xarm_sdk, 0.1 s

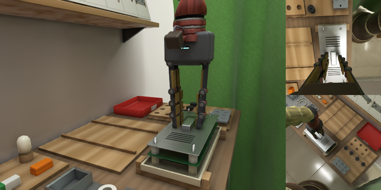R 536 -152 905, -1 0 -100, -79 62 1, 34. Camera 705 248 1056, -16 -96 -22, -98 18 -3
arm.set_servo_cartesian([536.0, -152.0, 904.7, 179.5, -0.3, -128.2])
arm.set_gripper_position(216)

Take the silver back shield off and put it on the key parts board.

arm.set_servo_cartesian([536.2, -151.6, 905.1, 179.5, -0.3, -128.2])
arm.set_gripper_position(68)
